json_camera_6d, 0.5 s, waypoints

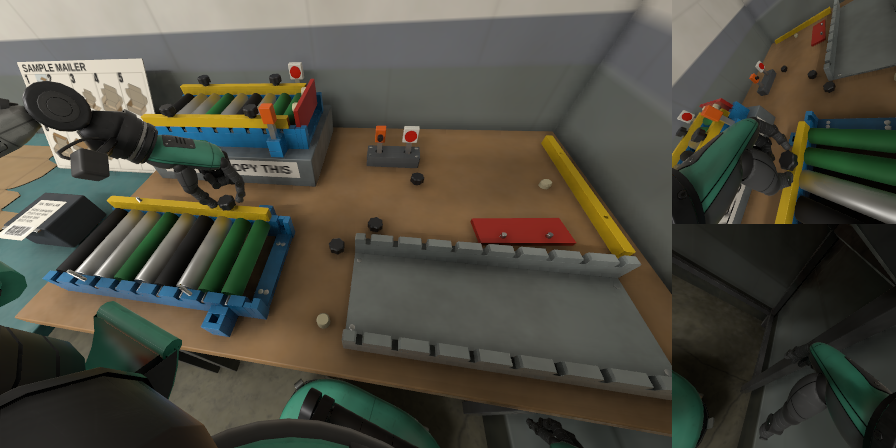R 370 438 444, 7 63 77, 40 -73 56, 96, tips 15 -12 123, 21 106 124, 4 106 125, -13 107 122, -28 104 102. L -208 -45 448, 7 63 77, -86 43 -27, 16, tips 8 -26 125, 22 -71 125, 7 -44 70, -10 -41 63, -21 -40 57. Base. Head 24 42. Camera 1248, -7 -63 -77
{"right": {"position": [0.370, 0.438, 0.444], "rotation": [-0.914, -0.272, 0.302, 0.400, -0.728, 0.556], "gripper": 0.096, "thumb": [0.015, -0.012, 0.123], "index": [0.021, 0.106, 0.124], "middle": [0.004, 0.106, 0.125], "ring": [-0.013, 0.107, 0.122], "little": [-0.028, 0.104, 0.102]}, "left": {"position": [-0.208, -0.045, 0.448], "rotation": [0.502, 0.649, -0.572, -0.862, 0.427, -0.272], "gripper": 0.016, "thumb": [0.008, -0.026, 0.125], "index": [0.022, -0.071, 0.125], "middle": [0.007, -0.044, 0.070], "ring": [-0.010, -0.041, 0.063], "little": [-0.021, -0.040, 0.057]}, "base": [0.000, 0.000, 0.000], "head": [0.419, 0.732]}

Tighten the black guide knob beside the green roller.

{"right": {"position": [0.370, 0.439, 0.443], "rotation": [-0.914, -0.272, 0.302, 0.400, -0.728, 0.556], "gripper": 0.096, "thumb": [0.015, -0.012, 0.123], "index": [0.021, 0.106, 0.124], "middle": [0.004, 0.106, 0.125], "ring": [-0.013, 0.107, 0.122], "little": [-0.028, 0.104, 0.102]}, "left": {"position": [-0.207, -0.045, 0.448], "rotation": [0.502, 0.649, -0.572, -0.862, 0.427, -0.272], "gripper": 0.000, "thumb": [0.014, -0.038, 0.122], "index": [0.016, -0.058, 0.123], "middle": [0.007, -0.044, 0.069], "ring": [-0.010, -0.041, 0.062], "little": [-0.021, -0.040, 0.056]}, "base": [0.000, 0.000, 0.000], "head": [0.417, 0.731]}
